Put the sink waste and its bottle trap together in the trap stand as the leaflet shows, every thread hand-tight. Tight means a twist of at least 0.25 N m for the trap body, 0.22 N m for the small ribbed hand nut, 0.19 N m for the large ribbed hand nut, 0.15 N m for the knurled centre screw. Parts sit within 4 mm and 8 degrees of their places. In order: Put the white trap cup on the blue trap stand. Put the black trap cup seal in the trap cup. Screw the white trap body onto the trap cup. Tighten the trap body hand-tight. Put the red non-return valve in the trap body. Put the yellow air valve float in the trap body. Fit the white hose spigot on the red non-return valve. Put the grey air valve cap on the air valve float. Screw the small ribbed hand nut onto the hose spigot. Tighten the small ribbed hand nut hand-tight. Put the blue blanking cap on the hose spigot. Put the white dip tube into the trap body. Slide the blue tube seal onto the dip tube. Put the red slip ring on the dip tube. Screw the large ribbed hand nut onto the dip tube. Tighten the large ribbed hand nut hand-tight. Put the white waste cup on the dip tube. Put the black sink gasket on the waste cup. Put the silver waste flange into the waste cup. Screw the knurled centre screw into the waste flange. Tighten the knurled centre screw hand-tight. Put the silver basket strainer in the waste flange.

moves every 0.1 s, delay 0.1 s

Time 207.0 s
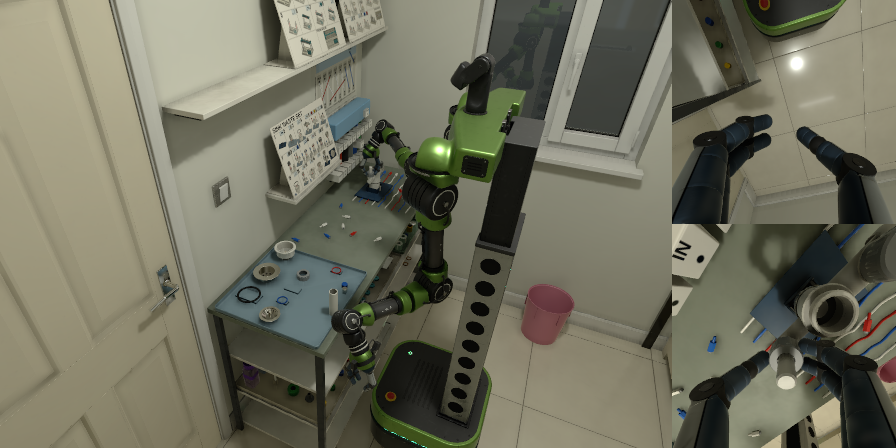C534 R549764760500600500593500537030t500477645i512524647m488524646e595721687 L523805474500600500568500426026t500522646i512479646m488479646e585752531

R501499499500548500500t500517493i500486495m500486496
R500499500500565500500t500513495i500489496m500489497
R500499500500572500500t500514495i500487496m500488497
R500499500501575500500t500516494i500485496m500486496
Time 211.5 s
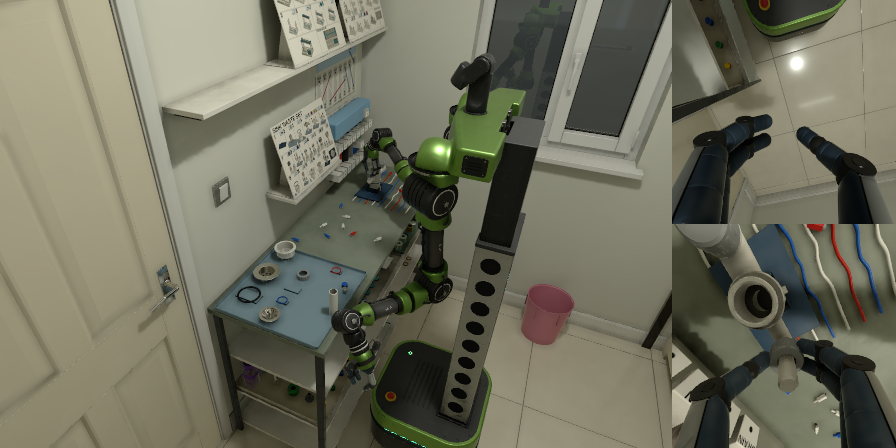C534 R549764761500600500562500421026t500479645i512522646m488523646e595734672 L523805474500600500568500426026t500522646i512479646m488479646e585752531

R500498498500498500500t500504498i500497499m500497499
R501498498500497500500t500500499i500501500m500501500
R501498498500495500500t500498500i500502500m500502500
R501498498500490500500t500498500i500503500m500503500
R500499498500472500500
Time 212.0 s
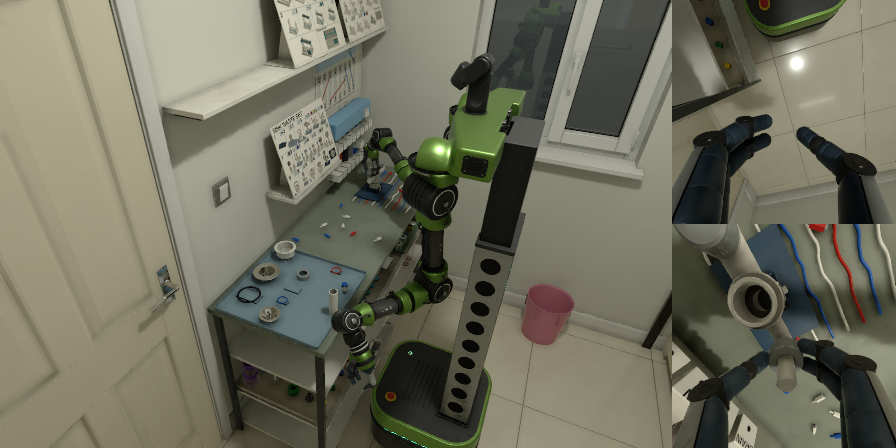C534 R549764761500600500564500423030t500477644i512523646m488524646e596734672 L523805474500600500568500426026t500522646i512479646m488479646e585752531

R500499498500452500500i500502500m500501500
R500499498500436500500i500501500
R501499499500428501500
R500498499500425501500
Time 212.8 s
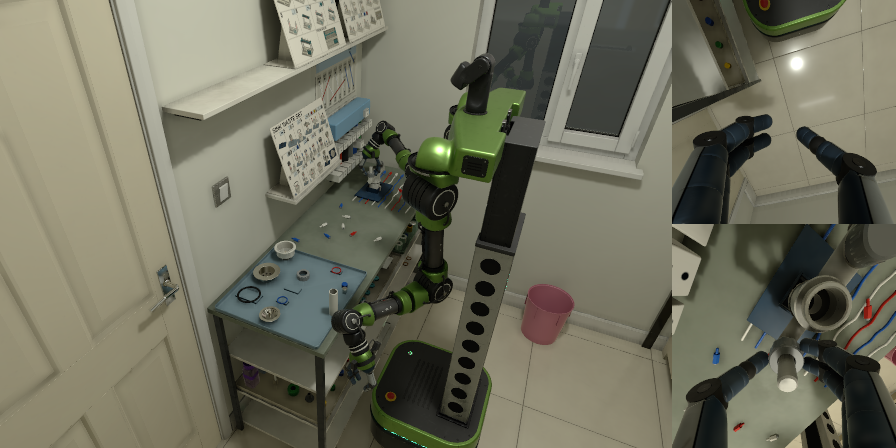C534 R549764760501600500596499528034t500475645i512525646m488526646e596723685 L523805474500600500568500426026t500522646i512479646m488479646e585752531

R501498499
hold
hold
hold
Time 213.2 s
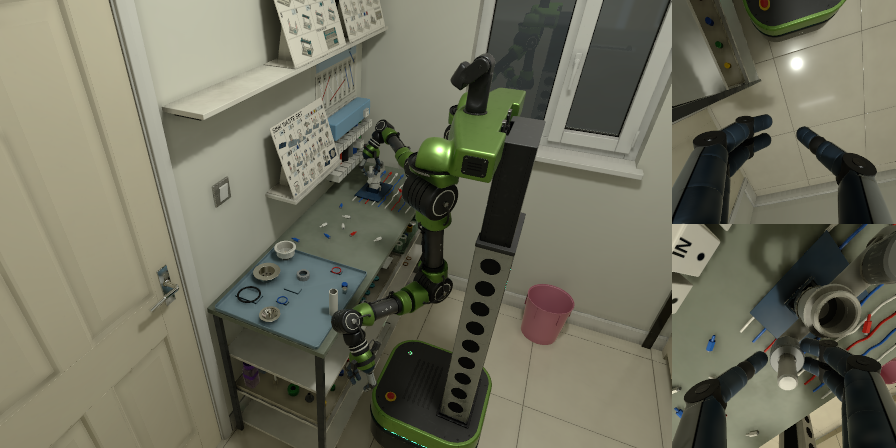C534 R549764760500600500592500539036t500473645i512526647m488526646e595721687 L523805474500600500568500426026t500522646i512479646m488479646e585752531

R500499499500502500500t500503501i500495500m500495500
R500499499500503500500
R500499499500504500500t500503501m500499500
R501499499500508500500t500505500i500495500m500502500
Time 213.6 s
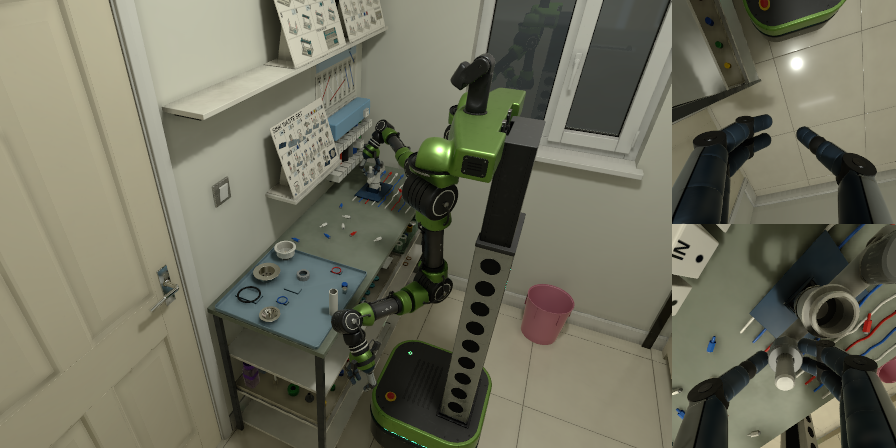C534 R549764760500600500593500538031t500475645i512523647m488524647e595721687 L523805474500600500568500426026t500522646i512479646m488479646e585752531

R501499499501527500500t500505499i500497499m500496499
R501499499501548500500t500512496i500491497m500489497
R500499499500565500500t500518492i500485494m500484495
R500499499500572500500t500520491i500484494m500483494
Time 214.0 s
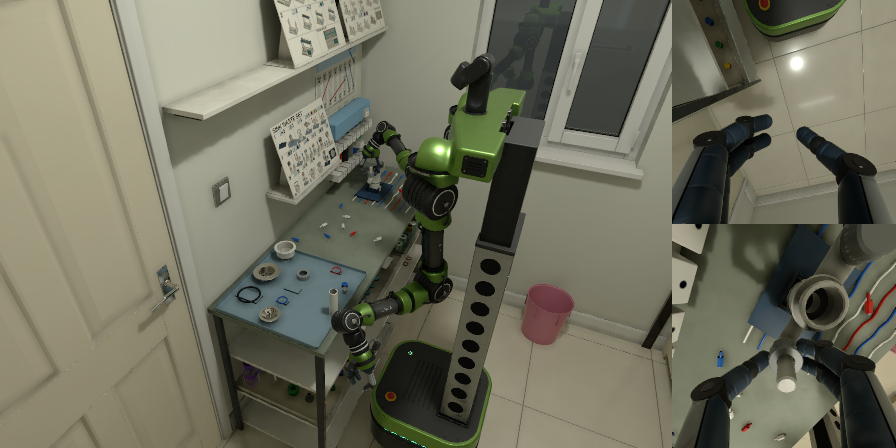C534 R549764760501600500600499507027t500478645i512521646m488523646e596724684 L523805474500600500568499426026t500522646i512479646m488479646e585752531

R500499499501575501500t500518492m500484495
R499498500502573501500
R499497500502554501500
hold
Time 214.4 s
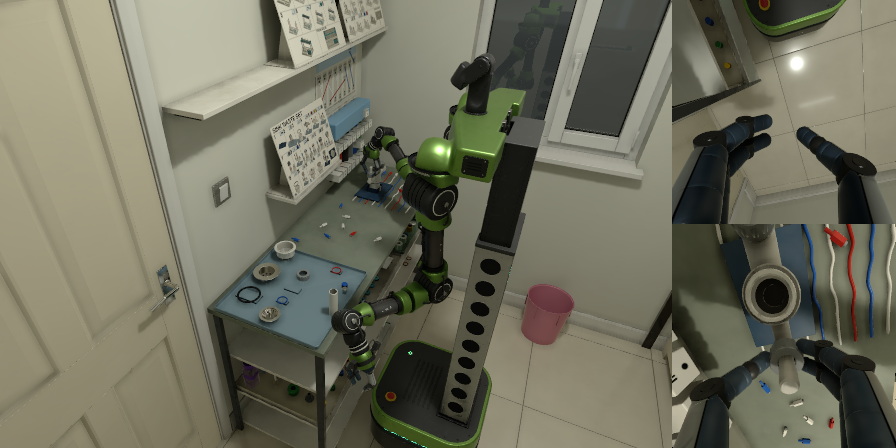C534 R549765760501600498575499434026t500479644i512521646m488523646e596732675 L523805474500600500568500426026t500522646i512479646m488479646e585752531

hold
R500498499501505500500
hold
hold
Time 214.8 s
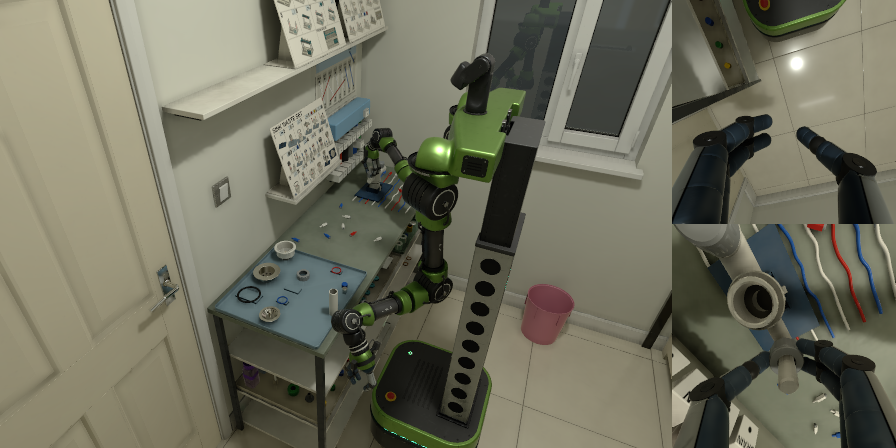C534 R549765761500600500562500421026t500479644i512521646m488523646e596734672 L523805474500600500568499426026t500522646i512479646m488479646e585752531

hold
R500498499500498500500t500513495i500488496m500487496
R500498499500497500500t500504499i500496499m500496499
R500498499500495500500t500499500i500501500m500501500
R500498498501490500500t500498500i500502500m500502500
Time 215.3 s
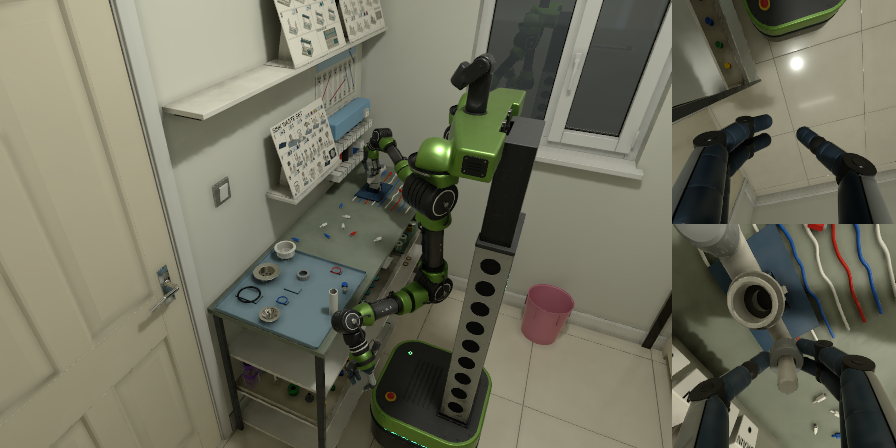C534 R549765761500600499563500422027t500478644i512521646m488523646e595734673 L523805474500600500568500426026t500522646i512479646m488479646e585752531

R501498497500472500500t500498500i500503500m500503500
R501498497500452500500
R501499498500436500500
R500499499500428501500
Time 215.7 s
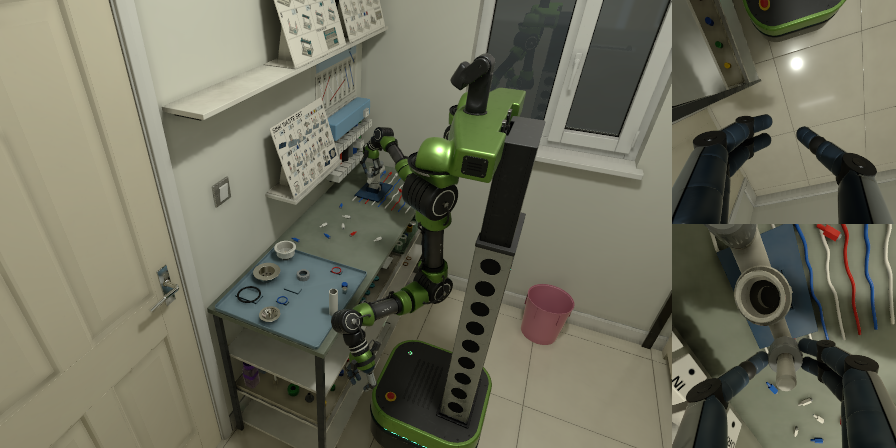C534 R549764760501600499580499439033t500475645i512524646m488526646e596733674 L523805474500600500568500426026t500522646i512479646m488479646e585752531

R500498499500425502500
R500498499500428502500
R499497498500447502500
R499497498500469502500
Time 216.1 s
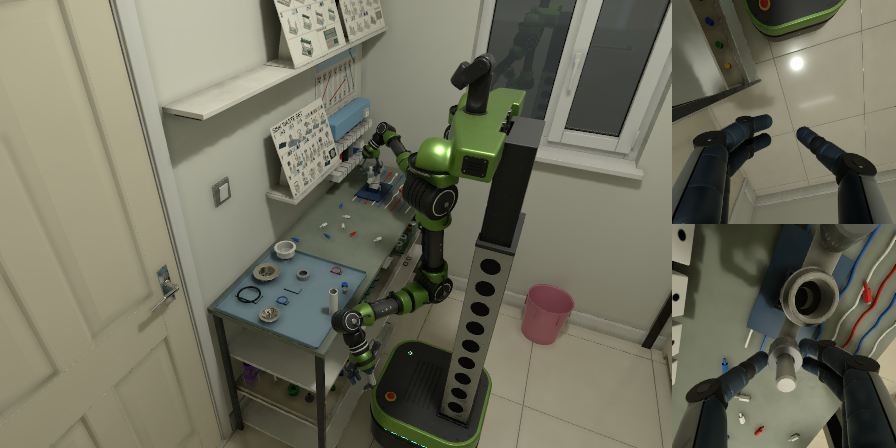C534 R549765760502600500599498513033t500475645i512525646m488526646e596725683 L523805474500600500568500426026t500522646i512479646m488479646e585752531

Rt500499500i500501500
Ri500501500
Ri500501500
hold
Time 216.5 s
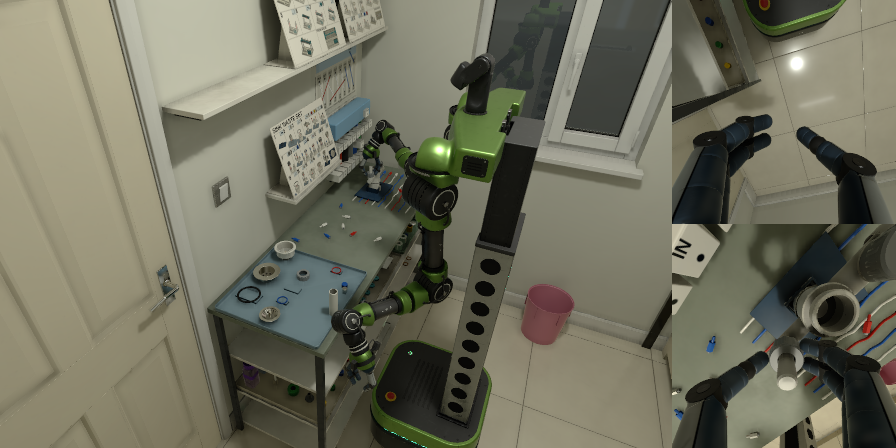C534 R549764760500600500592500539034t500474645i512525646m488526646e595721687 L523805474500600500568500426026t500522646i512479646m488479646e585752531

Rt500502501i500496500m500496500
R501499499500502500500t500503501
R501499499500503500500t500503501i500496500m500496500
R501499499500504500500i500501500m500501500
R500499499500508500500t500507498i500495499m500495499
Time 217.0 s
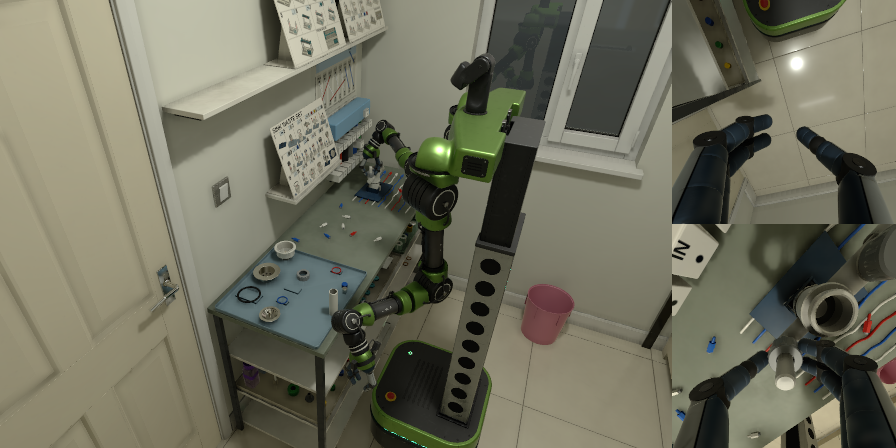C534 R549764760500600500593500538031t500476646i512523647m488524647e595721687 L523805474500600500568500426026t500522646i512479646m488479646e585752531

R500499499500527499500t500515494i500489496m500488496
R500499500500548499500t500520491i500483494m500482494
R501499500500564500500m500484495
R501499499501572501500t500518493i500483495m500483495
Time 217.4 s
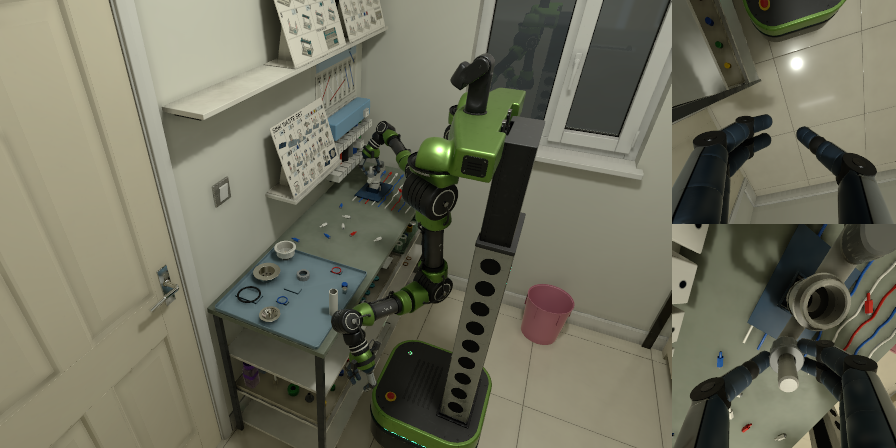C534 R549764761501600500600499507026t500479644i512522646m488523646e596724684 L523805474500600500568499426026t500522646i512479646m488479646e585752531

R500499499501575501500
R499499499501573501500
R499498500502554501500
R499498500
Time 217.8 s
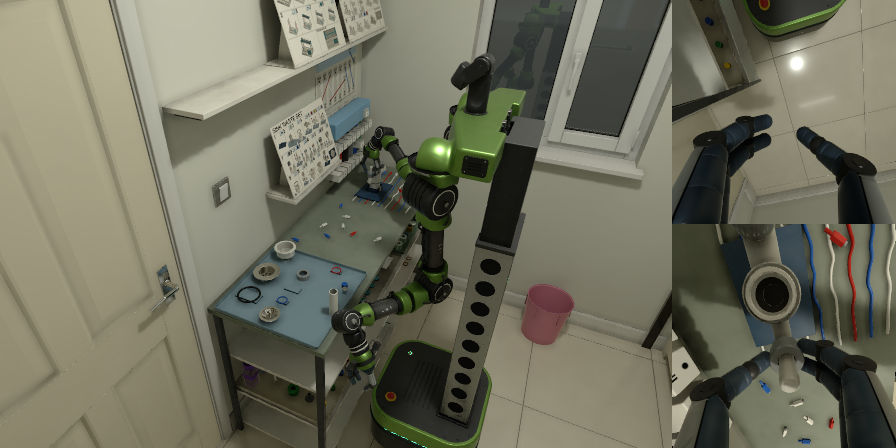C534 R549765760501600499581498441026t500479644i512522646m488523646e596732675 L523805474500600500568500426026t500522646i512479646m488479646e585752531

hold
hold
hold
R500498499500501500500
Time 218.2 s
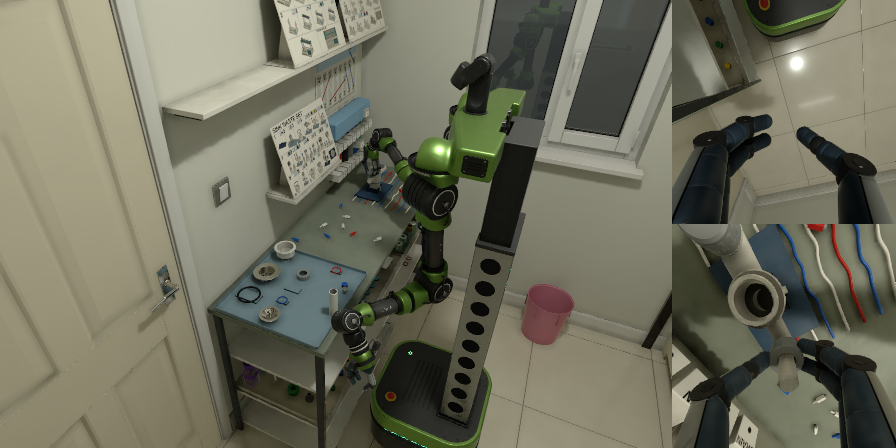C534 R549765761500600500562500422026t500479644i512522646m488522646e596734672 L523805474500600500568500426026t500522646i512479646m488479646e585752531

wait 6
R501497499
hold
hold
R500498498500498500500t500513496i500488497m500488497
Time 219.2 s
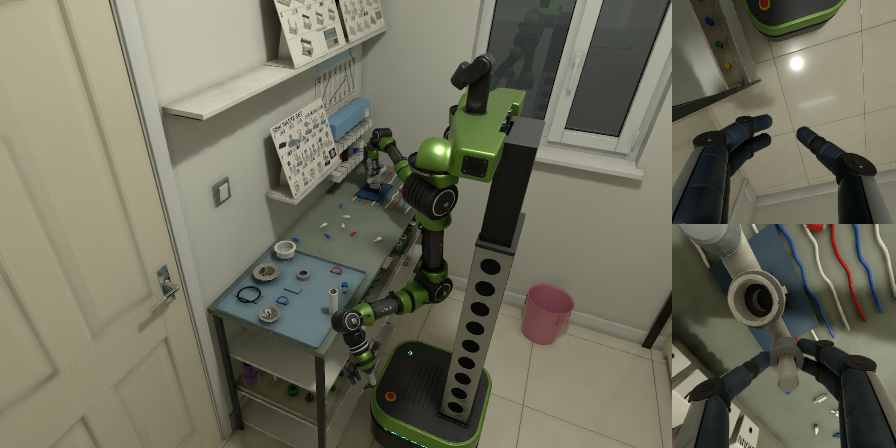C534 R549764761500600500562500421026t500479644i512522646m488522646e595734672 L523805474500600500568500426026t500522646i512479646m488479646e585752531

R500498498500497500500t500504499i500496499m500496499
R500498498500495500500t500499500i500501500m500501500
R501498498500490500500t500498500i500502500m500502500
R501498498500472500500t500498500i500503500m500503500
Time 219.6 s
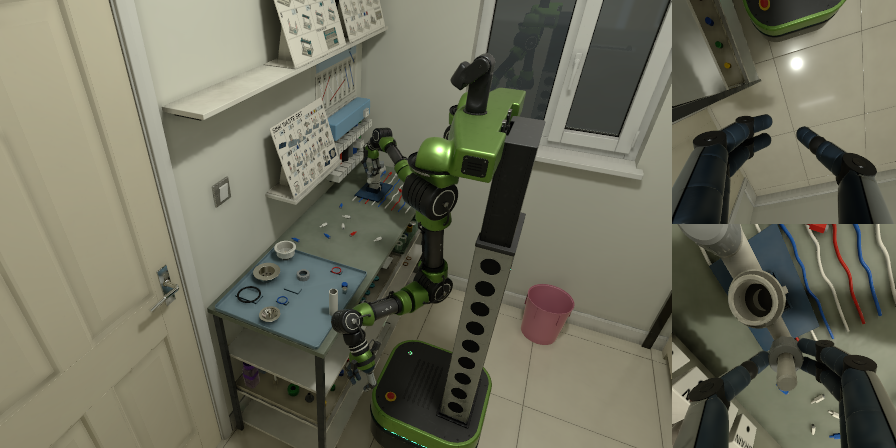C534 R549764761500600500564500424030t500477645i512523647m488523647e595733673 L523805474500600500568500426026t500522646i512479646m488479646e585752531

R501499498500452500500
R500499498500436501500
R500499499500429501500
R500498499500425502500
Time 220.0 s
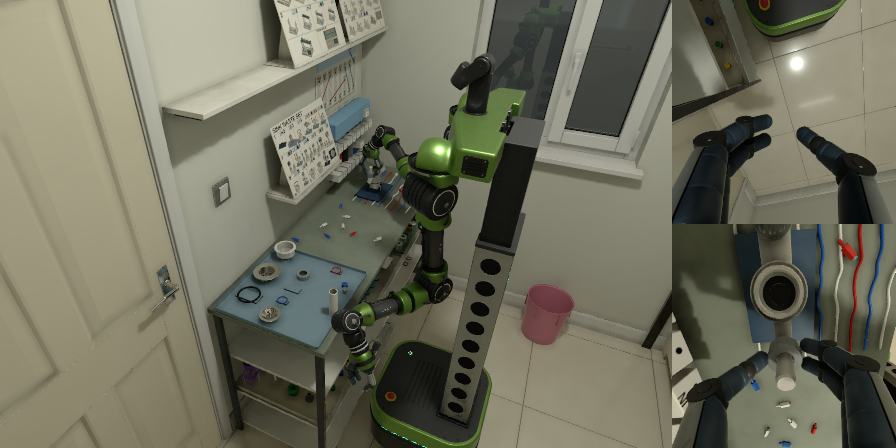C534 R549764760502600499593498464034t500475645i512526647m488526647e597731676 L523805474500600500568500426026t500522646i512479646m488479646e585752531

R500498499500428502500
R499497498499447502500
R499497498499469502500
hold
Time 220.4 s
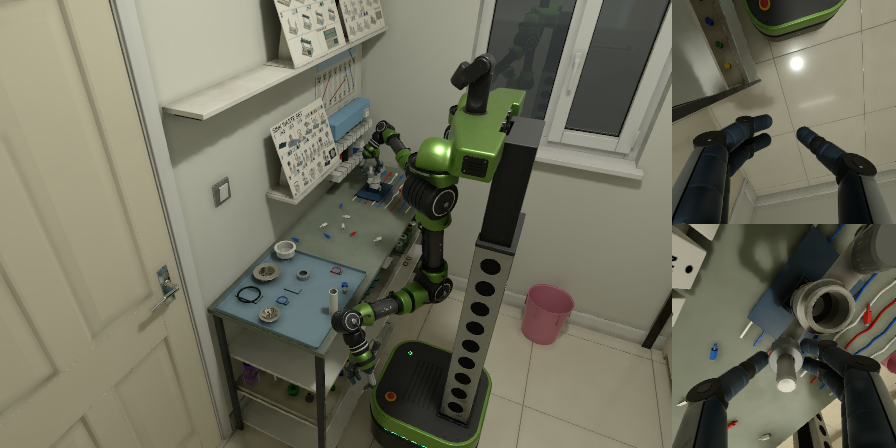C534 R549764760501600500595499533034t500475645i512526647m488526647e596723685 L523805474500600500568500426026t500522646i512479646m488479646e585752531

Rt500499500
hold
Rt500498500i500501500m500501500
Rt500503501i500496500m500496500
R501499499501502500500i500495500m500495500
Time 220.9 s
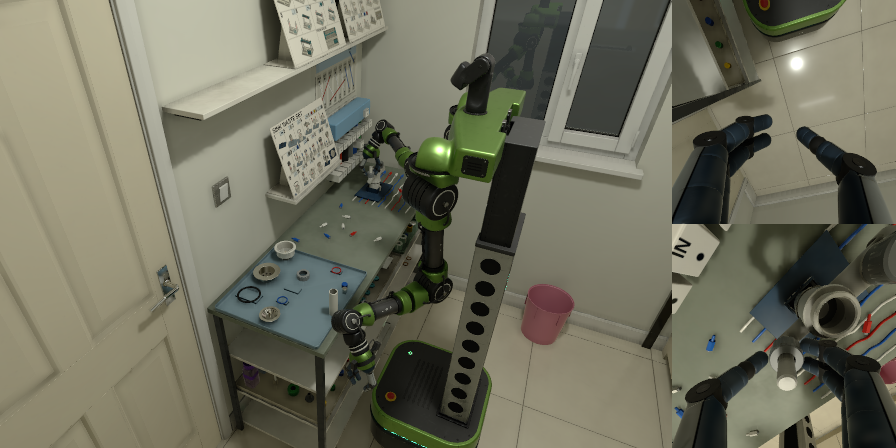C534 R549764760500600499592500539035t500474645i512526647m488526647e595721687 L523805474500600500568500426026t500522646i512479646m488479646e585752531

R501499499501503500500
R501499499500504500500t500501500i500499500m500499500
R500499499500508500500t500509497i500494498m500494498
R500499499500526500500t500517493i500488496m500488496
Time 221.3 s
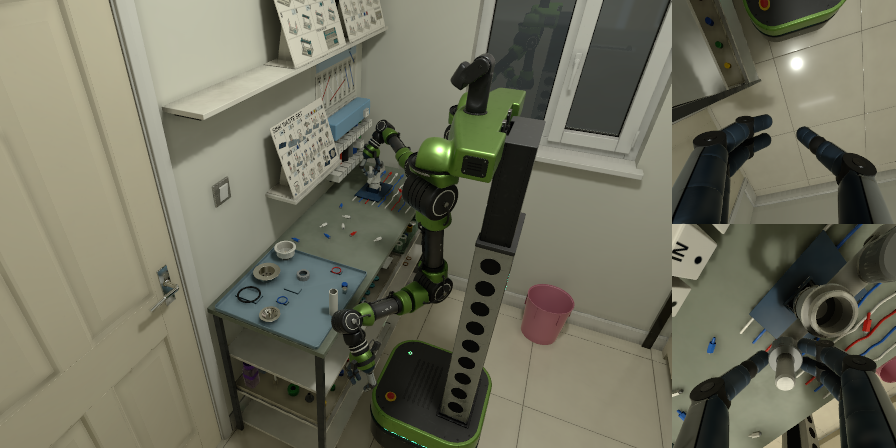C534 R549764760500600500593500536031t500476646i512523647m488524647e595721687 L523805474500600500568500426026t500522646i512479646m488479646e585752531

R500500499500548499500t500522491i500484494m500483494
R501499499500565500500t500520492
R501499499500573500500i500483494m500482494
R500499500501575501500i500484495
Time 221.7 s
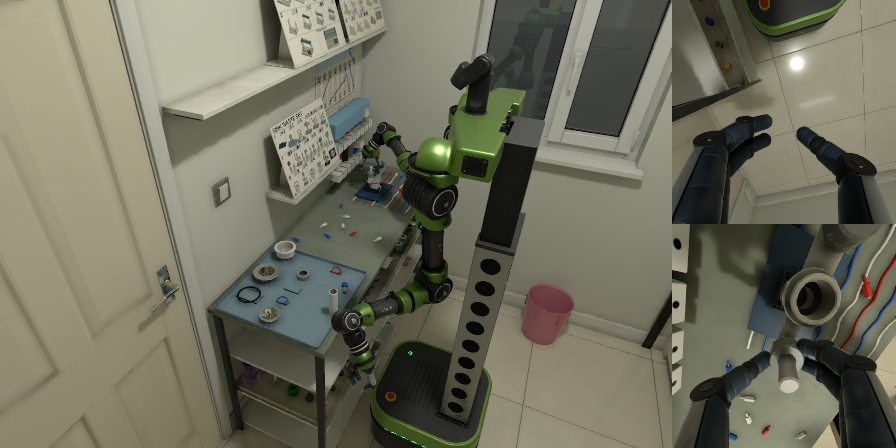C534 R549764760501600499599499488027t500479644i512522646m488523646e597727682 L523805474500600500568500426026t500522646i512479646m488479646e585752531

R500499500502572501500
R499498501502553501500
R499498500502531501500
hold
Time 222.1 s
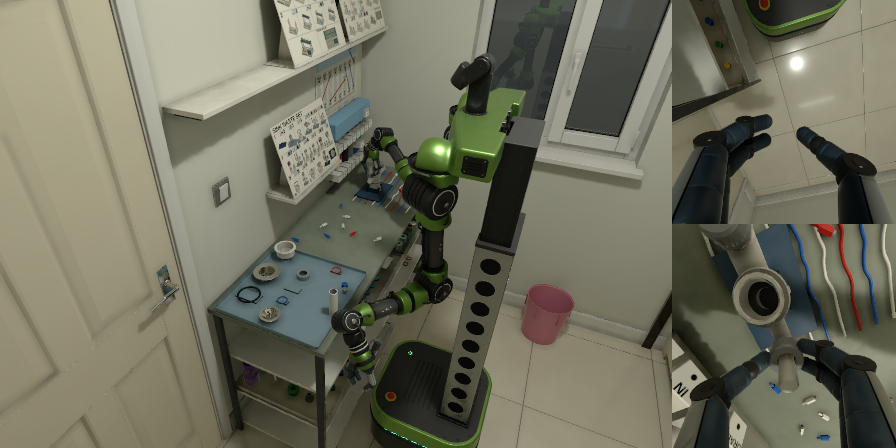C534 R549765761500600499571499429027t500479644i512522646m488523646e596733673 L523805474500600500568500426026t500522646i512479646m488479646e585752531

R500498499501505500500
hold
hold
hold
R500498498500499500500t500514495i500487496m500487496
